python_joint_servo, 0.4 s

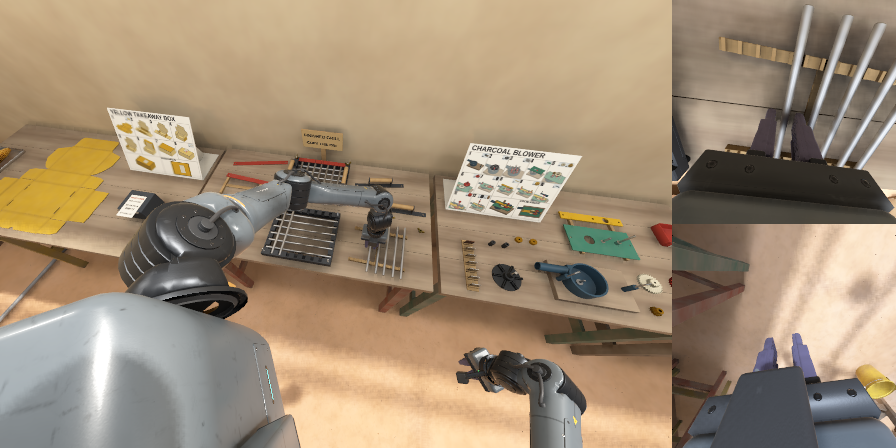R joints 58 10 -79 42 -68 -24 114, 554 -129 875, 0 -1 -100, 0 -100 1, 24. L joints 37 43 -55 65 -67 -29 -31, 470 375 847, 0 1 -100, 82 -57 0, 24. Torso joints 593. Base. Head 68 60. Camera 185 62 1710, 19 46 -87, 93 -37 0
right.servo_j([1.016, 0.177, -1.374, 0.730, -1.194, -0.419, 1.988])
right.gripper.move(0.024)
left.servo_j([0.651, 0.746, -0.966, 1.130, -1.175, -0.513, -0.534])
left.gripper.move(0.024)
torso.move(0.593)
base.move(0.000, 0.000, 0.000)
head.move(1.187, 1.048)

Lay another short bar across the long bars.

left.gripper.move(0.000)
